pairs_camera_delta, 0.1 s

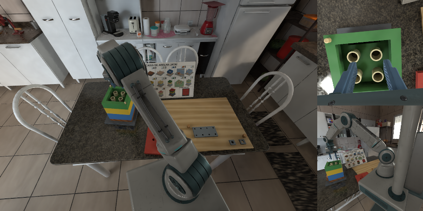R -260 -126 824, 1 53 85, 100 7 -5, 44. Base. Camera 838, 0 -64 -77

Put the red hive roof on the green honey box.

position x=+45 y=+32 z=-19 rotation rx=-1.5 ry=+0.4 rz=-0.3 | base forward=+0 left=+0 turn_left=+0.0
